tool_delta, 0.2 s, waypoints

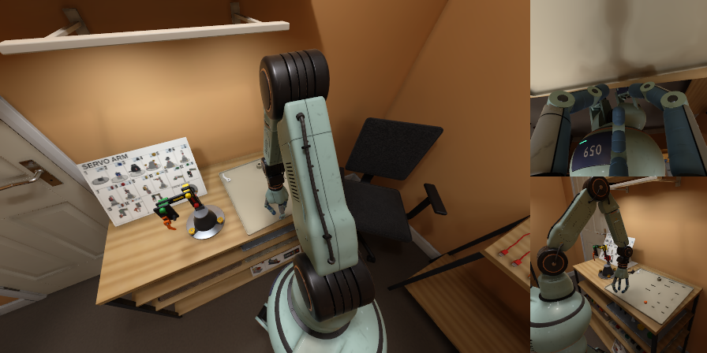R 62 691 405, 13 97 -21, 96 -18 -20, 29, tips 0 -22 147, 20 12 147, -20 12 147. Base. Head -48 48. Camera 1553, 0 74 67, 100 0 0

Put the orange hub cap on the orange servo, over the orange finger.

R527505490509505514501i500500500m499500500 B500500500
